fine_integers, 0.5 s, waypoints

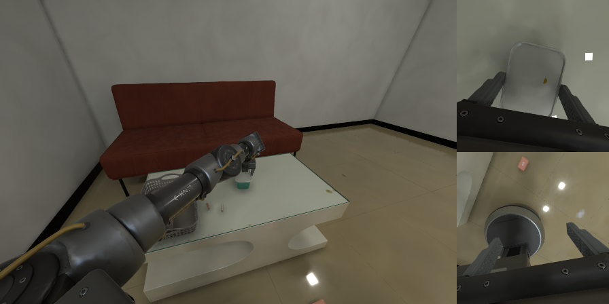R 298 -242 805, 0 0 -100, 0 -100 0, 110. L 772 300 502, 27 16 -95, 50 -87 0, 91. Camera 126 42 1039, 76 42 -50, 48 -88 0
29781,-24156,80496,-31400,-1,-51,11000,77212,30019,50232,-29205,-7835,-4687,9112

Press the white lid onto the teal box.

30060,-24035,80527,-31428,-6,13,11000,77244,30000,50398,-29252,-7821,-4581,11000
